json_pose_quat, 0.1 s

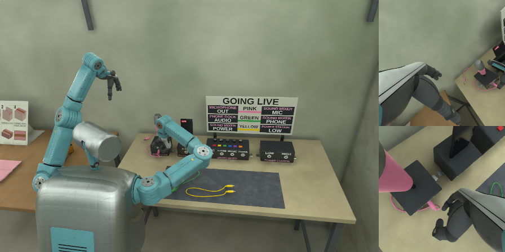R 569 -140 77, -1 73 -68, 17 -67 -72, 14, tips 15 27 106, 17 68 108, 6 44 69. L 542 29 446, 0 0 -100, -100 0 0, 96, tips 15 12 123, 21 -106 124, 4 -106 125. Base. Camera -618 -588 967, 84 17 -51, 17 -98 -6
{"right": {"position": [0.569, -0.140, 0.077], "rotation": [0.398, -0.913, -0.081, -0.031], "gripper": 0.014, "thumb": [0.015, 0.027, 0.106], "index": [0.017, 0.068, 0.108], "middle": [0.006, 0.044, 0.069]}, "left": {"position": [0.542, 0.029, 0.446], "rotation": [0.000, -0.707, 0.707, 0.001], "gripper": 0.096, "thumb": [0.015, 0.012, 0.123], "index": [0.021, -0.106, 0.124], "middle": [0.004, -0.106, 0.125]}, "base": [0.000, 0.000, 0.000]}

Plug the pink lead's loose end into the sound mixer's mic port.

{"right": {"position": [0.549, -0.111, 0.098], "rotation": [0.287, -0.921, -0.262, 0.005], "thumb": [0.017, 0.026, 0.106], "index": [0.018, 0.068, 0.108], "middle": [0.006, 0.044, 0.072]}}
